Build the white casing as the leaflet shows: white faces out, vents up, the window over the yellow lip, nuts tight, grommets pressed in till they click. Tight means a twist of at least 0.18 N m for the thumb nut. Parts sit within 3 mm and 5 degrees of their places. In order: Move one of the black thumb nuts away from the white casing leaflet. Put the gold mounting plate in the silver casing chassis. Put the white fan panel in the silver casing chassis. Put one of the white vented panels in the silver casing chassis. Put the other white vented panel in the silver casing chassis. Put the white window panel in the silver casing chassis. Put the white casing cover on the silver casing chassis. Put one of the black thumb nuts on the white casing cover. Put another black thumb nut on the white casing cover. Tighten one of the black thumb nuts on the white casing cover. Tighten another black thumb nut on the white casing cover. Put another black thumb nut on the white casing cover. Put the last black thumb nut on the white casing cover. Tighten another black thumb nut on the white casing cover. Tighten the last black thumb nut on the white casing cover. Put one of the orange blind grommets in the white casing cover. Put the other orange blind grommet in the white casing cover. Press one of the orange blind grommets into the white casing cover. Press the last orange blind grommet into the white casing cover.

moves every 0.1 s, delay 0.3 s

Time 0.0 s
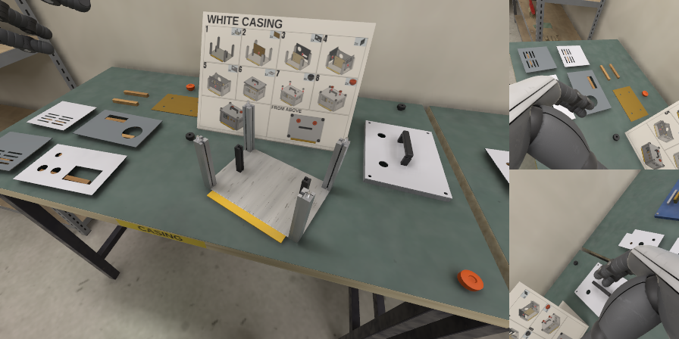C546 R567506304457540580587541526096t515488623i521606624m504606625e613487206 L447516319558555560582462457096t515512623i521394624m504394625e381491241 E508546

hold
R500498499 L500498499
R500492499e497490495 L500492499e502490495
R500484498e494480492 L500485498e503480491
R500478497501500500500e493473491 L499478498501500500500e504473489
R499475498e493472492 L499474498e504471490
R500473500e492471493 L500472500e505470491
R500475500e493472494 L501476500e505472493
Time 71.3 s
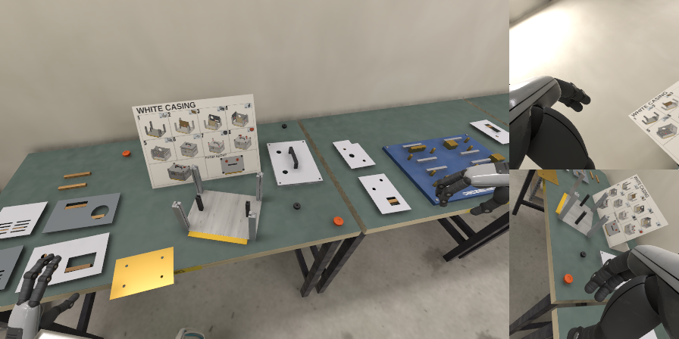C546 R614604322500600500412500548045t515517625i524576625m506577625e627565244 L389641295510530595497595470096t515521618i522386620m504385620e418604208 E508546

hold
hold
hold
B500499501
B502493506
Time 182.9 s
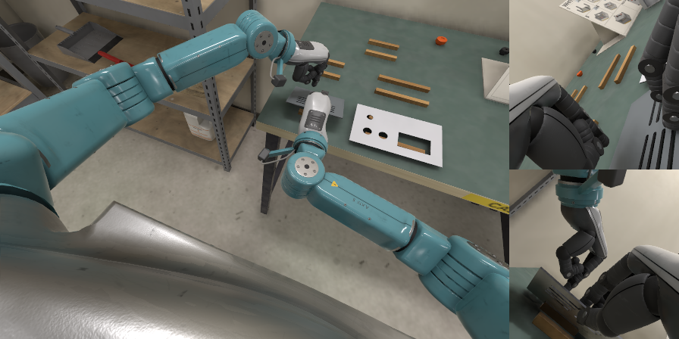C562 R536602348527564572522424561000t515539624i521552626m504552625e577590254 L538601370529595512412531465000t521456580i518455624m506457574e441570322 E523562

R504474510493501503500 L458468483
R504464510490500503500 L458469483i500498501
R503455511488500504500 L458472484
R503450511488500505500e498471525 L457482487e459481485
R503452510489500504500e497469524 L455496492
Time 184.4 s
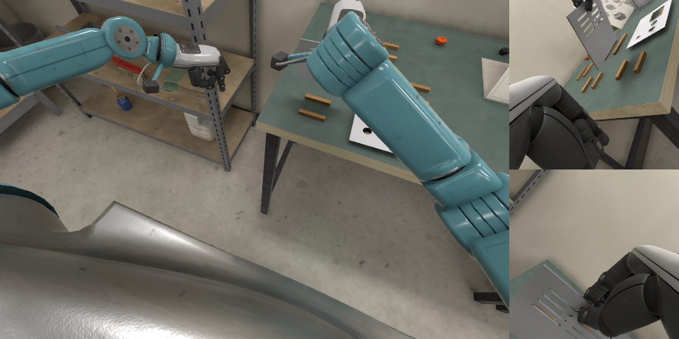C562 R540570356518585549530447580000t515541624i521552626m504553625e577571271 L478602363529595511412531465000t521456580i518453624m506457574e390556304 E523562

Li500498501
hold
hold
hold
R499497500e495502499 L500497500
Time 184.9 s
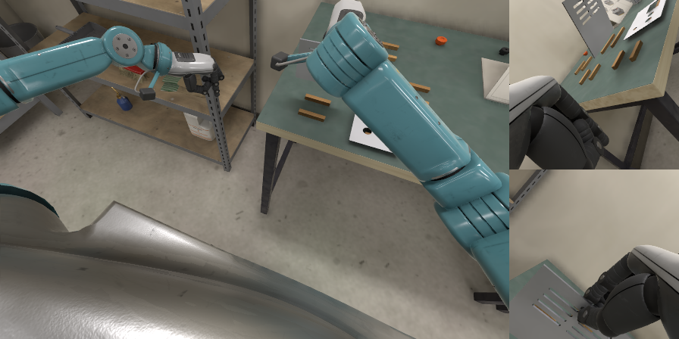C562 R540570356518585549530447580000t515541624i521552626m504553625e576572271 L474606365529595512412531465000t521456580i518453624m506457574e389558302 E523562

R499490500e486504495 L500491500e501499497
R499482499e479501490 L500482499e503497495
R500475498e476495489 L500476499e504493494
R500471499501500499500e475490490 L500472500e504490495
R500475500e479488491 L500475500e504489495
R500479501t502512496i499489496m501494497e482486492 L500478500e504489496
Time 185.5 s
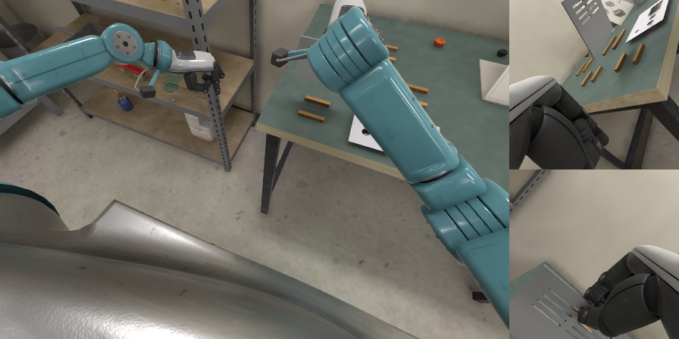C562 R540569357518585549530447580000t515541624i521552626m504553625e572575270 L475605365529595512412531465000t521456580i518452625m506457574e390560302 E523562

R500481500e484486492 L500480500e505489496
R500480500500500500500e483485492 L500480500e506489496
R501481500e481485491 L500482501e506490496
R500487500e480488489 L500488500e508492495
Re482496491 Le507499496
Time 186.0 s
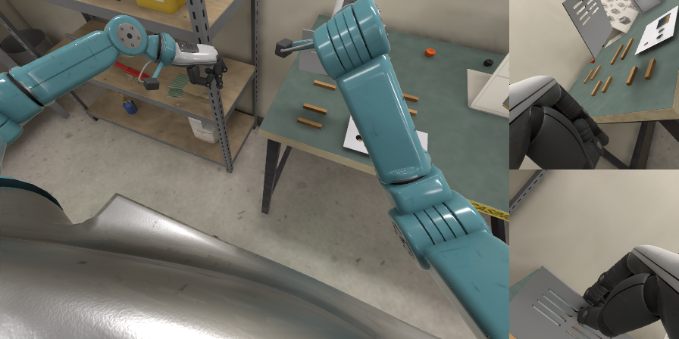C562 R541568361519585550529447579000t516540624i522552626m505553625e563580269 L477604369529595511412531465000t521456580i518452625m506457574e394566303 E523562

R500500501
R500501501
hold
hold
Rt502513495
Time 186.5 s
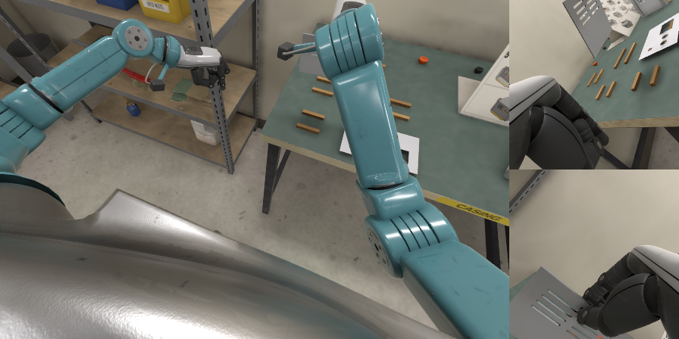C562 R542571363519585549529447580000t516540624i522551626m505553625e555584267 L478607372529595511412531465000t521456580i518452625m506457574e398571304 E523562

B501495500
B503487500
B505477500
B507468500
B509460500
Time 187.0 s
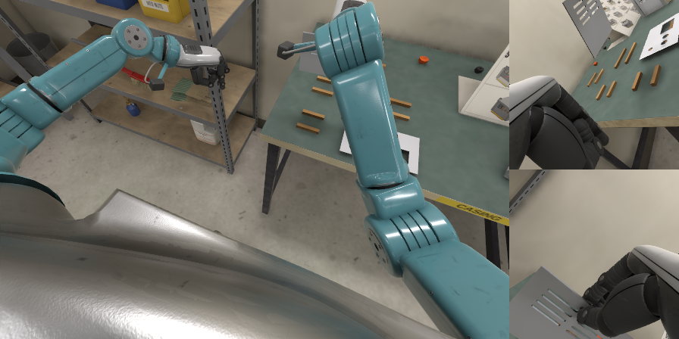C562 R543570363519585550529447580000t516540624i522551626m505553625e556584267 L478606372529595512412531465000t521456580i518452625m506457574e398571304 E523562

B511453500
B513446500
B514441500
B514437499
B515435499
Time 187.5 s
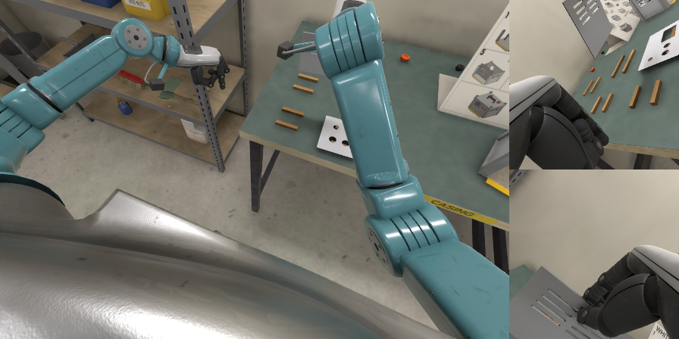C562 R543570363519585550529447579000t516540624i522551626m505553625e556584267 L478606372529595512412531465000t521456580i518452625m506457574e398571304 E523562

B515434500
B515434500
B515435500
B515437500
B513441500
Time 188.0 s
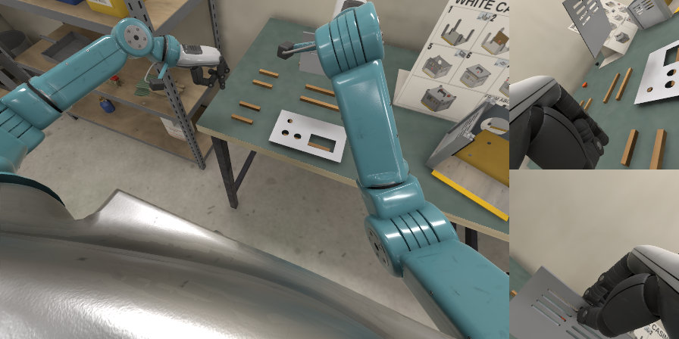C562 R542570363519585550529447579000t516540624i522551626m505553625e555584267 L477606372529595512412531465000t521456580i518452625m506457574e398571304 E523562

B512447500
B511454500
Rt503513495 B509461500
B507469499
B505478499
